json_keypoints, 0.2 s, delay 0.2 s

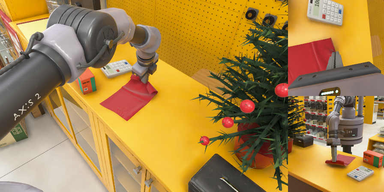R 715 -234 1032, 38 0 -93, 76 -57 31, 2. Camera 8 -246 1580, 74 1 -68, 5 -100 4
{"arm": {"points": [669.4, -234.4, 1143.0, 706.4, -227.9, 1028.5, 723.4, -240.8, 1035.5]}}

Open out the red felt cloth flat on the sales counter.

{"arm": {"points": [673.6, -241.4, 1120.5, 716.0, -234.4, 1007.8, 734.0, -248.3, 1016.3]}}
